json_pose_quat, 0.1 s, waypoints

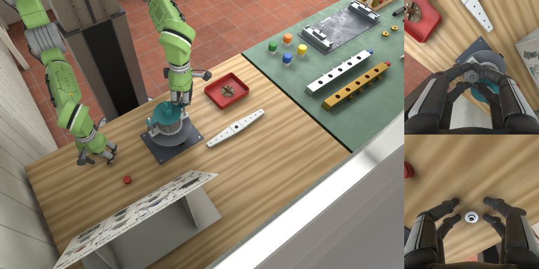R 449 -252 15, 0 0 -100, -65 -76 0, 43, tips 19 -29 147, 18 29 146, -18 30 146, -18 -29 146. L 513 61 175, 0 0 -100, 72 -69 0, 0, tips 19 6 145, 18 -6 146, -18 -3 145, -18 3 145. Base. Camera 1019 -218 901, -43 30 -85, 58 82 0
{"right": {"position": [0.449, -0.252, 0.015], "rotation": [0.001, -0.939, 0.343, -0.001], "gripper": 0.043, "thumb": [0.019, -0.029, 0.147], "index": [0.018, 0.029, 0.146], "middle": [-0.018, 0.030, 0.146], "ring": [-0.018, -0.029, 0.146]}, "left": {"position": [0.513, 0.061, 0.175], "rotation": [0.001, 0.919, 0.394, -0.001], "gripper": 0.000, "thumb": [0.019, 0.006, 0.145], "index": [0.018, -0.006, 0.146], "middle": [-0.018, -0.003, 0.145], "ring": [-0.018, 0.003, 0.145]}, "base": [0.000, 0.000, 0.000]}

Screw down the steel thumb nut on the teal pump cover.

{"right": {"position": [0.448, -0.251, 0.014], "thumb": [0.018, -0.030, 0.146], "index": [0.018, 0.030, 0.147], "middle": [-0.018, 0.030, 0.147], "ring": [-0.018, -0.030, 0.147]}, "left": {"rotation": [-0.001, 0.997, -0.081, -0.001], "gripper": 0.001, "thumb": [0.018, -0.003, 0.140], "index": [0.018, 0.012, 0.137], "middle": [-0.018, 0.012, 0.137], "ring": [-0.018, -0.012, 0.137]}, "base": [0.001, 0.000, 0.000]}
